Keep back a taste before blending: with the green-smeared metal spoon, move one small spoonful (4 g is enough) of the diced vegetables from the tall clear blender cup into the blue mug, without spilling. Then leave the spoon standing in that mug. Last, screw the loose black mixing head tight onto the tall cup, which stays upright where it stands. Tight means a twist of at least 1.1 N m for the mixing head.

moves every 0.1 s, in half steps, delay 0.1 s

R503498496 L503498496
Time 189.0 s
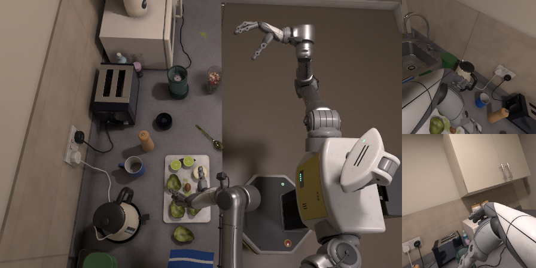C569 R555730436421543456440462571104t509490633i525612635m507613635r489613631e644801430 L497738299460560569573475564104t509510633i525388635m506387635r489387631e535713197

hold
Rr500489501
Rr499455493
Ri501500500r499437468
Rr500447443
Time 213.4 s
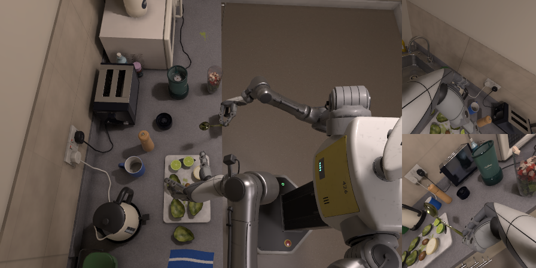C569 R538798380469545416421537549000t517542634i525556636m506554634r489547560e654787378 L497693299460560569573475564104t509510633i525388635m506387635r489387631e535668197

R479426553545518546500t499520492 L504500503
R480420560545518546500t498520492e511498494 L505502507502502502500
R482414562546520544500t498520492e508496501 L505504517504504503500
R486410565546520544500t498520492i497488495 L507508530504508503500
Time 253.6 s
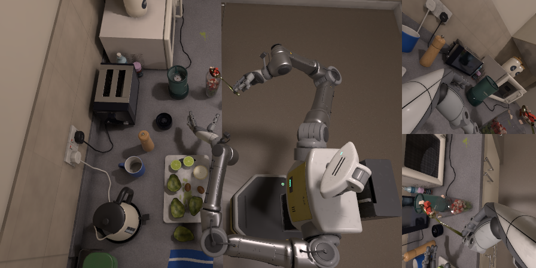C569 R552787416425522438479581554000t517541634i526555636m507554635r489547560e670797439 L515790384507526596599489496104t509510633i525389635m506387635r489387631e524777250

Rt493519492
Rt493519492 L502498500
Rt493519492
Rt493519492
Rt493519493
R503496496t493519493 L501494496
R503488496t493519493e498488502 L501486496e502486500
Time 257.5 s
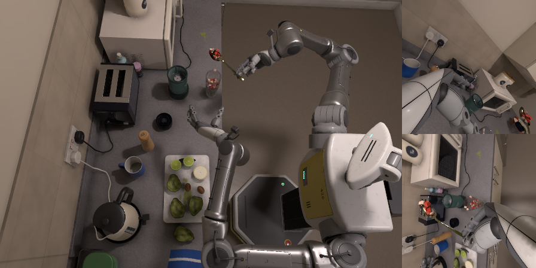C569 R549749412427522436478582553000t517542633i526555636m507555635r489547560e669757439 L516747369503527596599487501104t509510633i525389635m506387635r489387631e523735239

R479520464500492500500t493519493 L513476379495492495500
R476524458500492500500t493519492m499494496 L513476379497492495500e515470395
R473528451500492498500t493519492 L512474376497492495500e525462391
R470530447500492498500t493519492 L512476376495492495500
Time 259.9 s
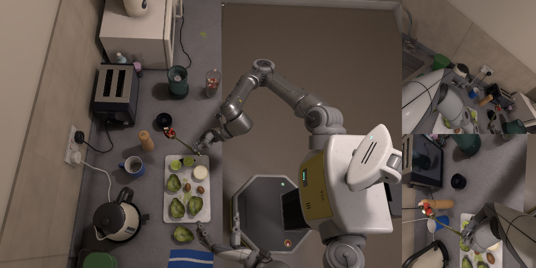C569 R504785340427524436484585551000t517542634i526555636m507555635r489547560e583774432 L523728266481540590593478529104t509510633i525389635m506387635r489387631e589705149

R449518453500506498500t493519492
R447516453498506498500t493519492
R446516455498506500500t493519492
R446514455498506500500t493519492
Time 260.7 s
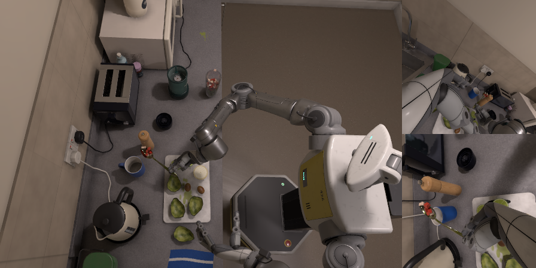C569 R479793320423526442490586550000t517542633i526556636m507555635r489547560e560784407 L523728266481540590593478529104t509510633i525389635m506387635r489387631e589705149

R455512465498506498500t493519492
R460510469t493519493
R468510475500504500500t493519493
R471508477t493519493
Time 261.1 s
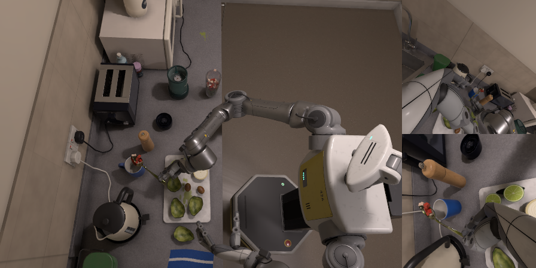C569 R469796312422526444493586550000t517542633i526555636m507555635r489547560e553784396 L523728266481540590593478529104t509510633i525389635m506387635r489387631e589705149

R477506482498502500500t493519492
R482504487498502500500t493519492
R489502492t493519492
R495500495500502500500t493519492 L504498503
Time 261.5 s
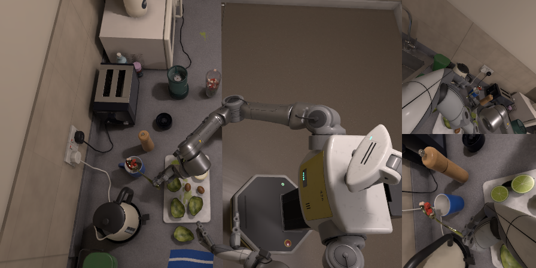C569 R464798308421526445494587550000t517542634i526556636m507555635r489547560e550784391 L523728266481540590593478529104t509510633i525389635m506387635r489387631e589705149

R498498498t492519492
Rt493519492
R502498502t493519492
Rt493519492
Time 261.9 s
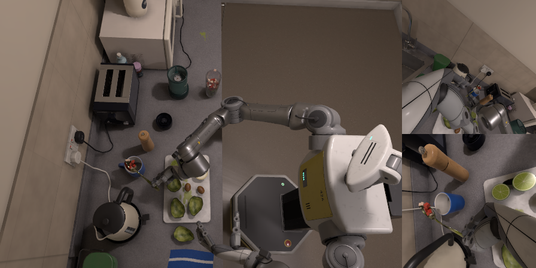C569 R463798307420526445495587550000t517542633i526556636m507555635r489547560e549784389 L523728266481540590593478529104t509510633i525389635m506387635r489387631e589705149

Rt493519492
Rt493519493
R503498505t493519493 L503498505
R503500507t493519492 L503500507
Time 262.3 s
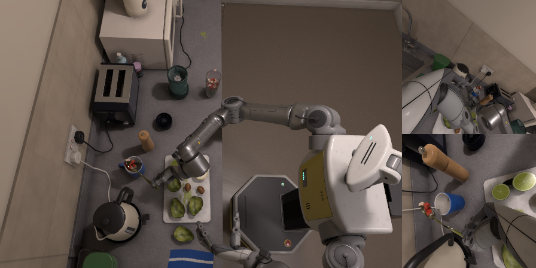C569 R463798307420526446495587550000t517542634i526556636m507555635r489547560e549784389 L523728266481540590593478529104t509510633i525389635m506387635r489387631e589705149

Rt493519492
Rt493519492
Rt492519492
Rt492519492
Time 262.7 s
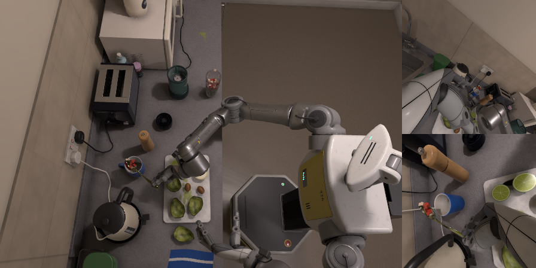C569 R463798308420526446495587550000t517542633i526556636m507555635r489547560e549784389 L523728267481540590593478529104t509510633i525389635m506387635r489387631e588706149

Rt493519492
Rt493519492
Rt493519493
R502502502498500500500t493519493
R504508501496500499500t493519492
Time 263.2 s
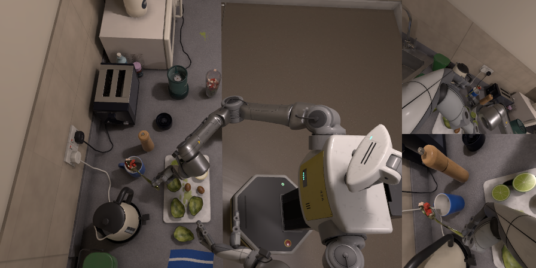C569 R463798308420526446495587550000t517542633i526556636m507555635r489547560e549784389 L523728266481540590593478529104t509510633i525389635m506387635r489387631e588706149

R504516501492502497500t493519492
R504520501489504494500t493519492
R502512498483506489500t492519492
R500496498482506485500t492519492i496487494
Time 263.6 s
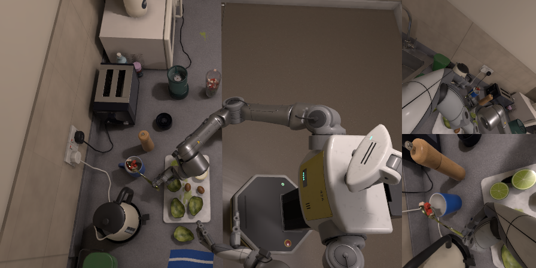C569 R463802308420526445498589545000t517542633i526556636m507555635r489547560e551786389 L523728266481540590593478529104t509510633i525389635m506387635r489387631e588706149

R499486496480506483500t492519492
R497478495479506480500t493519493m499494498
R495476495477506480500t493519493e491500478
R492474497477508480500t493519492
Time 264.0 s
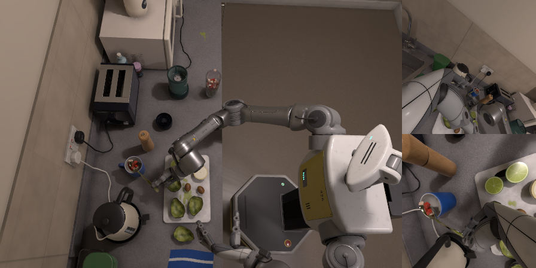C569 R463800306421528445512594531000t517542633i526555636m507555635r489547560e550787387 L523728266481540590593478529104t509510633i525389635m506387635r489387631e588706149

R492474499475510482500t493519492m500494497 L504498503
R490472500474512484500t493519492
R488474502472512483500t493519492
R488474502472512483500t493519492m499495497
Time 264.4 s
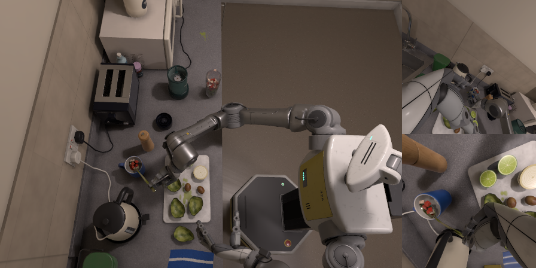C569 R460795306421529446527596512000t517542634i526555636m507555635r489547560e549787383 L523728266481540590593478529104t509510633i525389635m506387635r489387631e588705149

R488476502472514485500t493519492
R486480502472516485500t493519492
R483484503470518485500t493519492
R481486505470520487500t493519493m499494497
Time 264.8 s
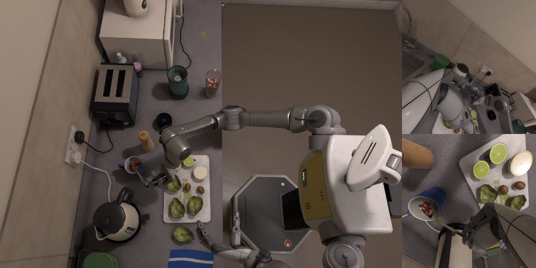C569 R457790306419527448538592488000t517542633i526555636m507555635r489547560e548787380 L523728266481540590593478529104t509510633i525389635m506387635r489387631e588705149

R481488505471522489500t493519493e506516477
R483490507471522489500t493519493
R482492509471524491500t493519492
R482494511471526493500t493519492
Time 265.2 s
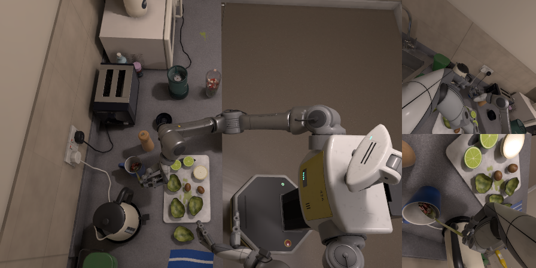C569 R452788307414525456543582462000t517542634i526555635m507555635r489547560e548790375 L523728266481540590593478529104t509510633i525389635m506387635r489387631e588705149

R484498512472526496500t493519492
R486500512472526498500t493519492
R486502514474524498500t493519492
R488502512476522498500t493519493
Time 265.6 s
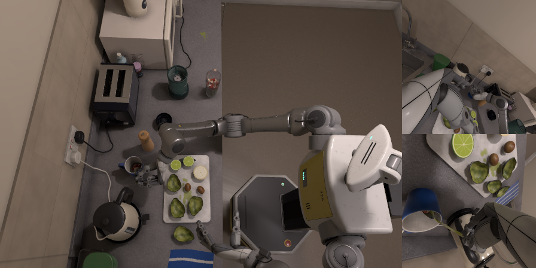C569 R447787309408521468537569438000t517542633i526555635m507555635r489547560e551794372 L523728266481540590593478529104t509510633i525389635m506387635r489387631e588705149

R490506515480522499500t493519492i497488495
R490506513484520499500t493519492
R494504509488514500500t493519492
R497502508492510501500t493519492m499493496
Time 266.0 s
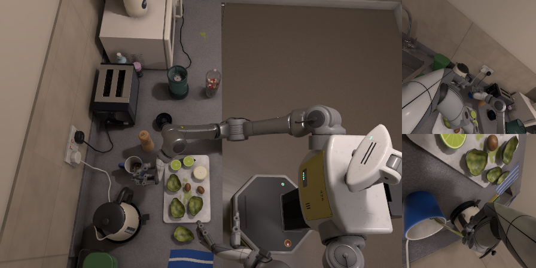C569 R444789312404518480527558423000t517542633i527555635m507555635r489547560e555799369 L523728266481540590593478529104t509510633i525389635m506387635r489387631e588705149

Rt493519492i496490496
Rt493519493
Rt493519493m500492496
Rt493519492i496488495
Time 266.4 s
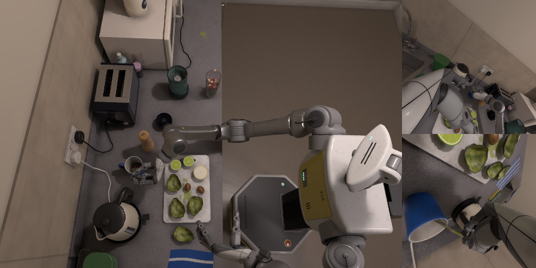C569 R443789313403518484523555420000t517542633i527555636m506555635r489547560e556800369 L523728266481540590593478529104t509510633i525389635m506387635r489387631e588705149

Rt493519492m500493496
Rt493519492i496489495
Rt493519493m499494497
Rt493519493
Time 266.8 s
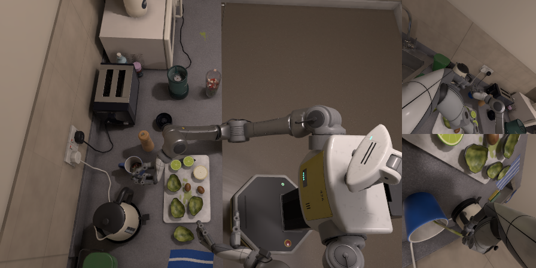C569 R443789313403518484523555420000t517542633i527554635m508555635r489547560e556800369 L523728266481540590593478529104t509510633i525389635m506387635r489387631e588705149

Rt493519493
Rt493519492m499493496
Rt493519492
Rt493519492
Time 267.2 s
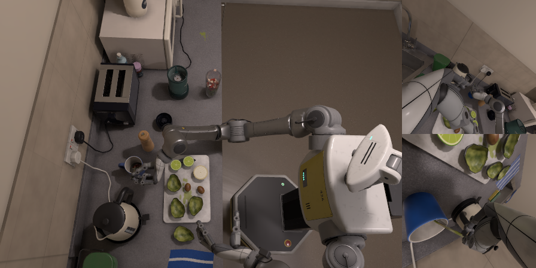C569 R443789313403518484523555420000t517542634i527555635m508556635r489547560e556800369 L523728266481540590593478529104t509510633i525389635m506387635r489387631e588705149

Rt493519492
R502498502498500500500t494513495i497492497m499495498
Rt498504499i499498499m500499499
Rt500499500i500501500m500501500
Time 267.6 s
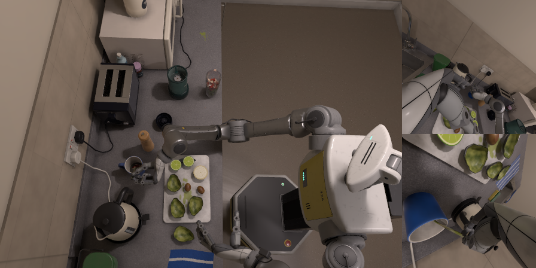C569 R443789313403518484524555420000t517542633i527555635m508556635r489547560e556800369 L523728266481540590593478529104t509510633i525389635m506387635r489387631e588705149

hold
Rt500499500m500501500
Ri500501500m500501500
Rt500497500i500503500m500503500
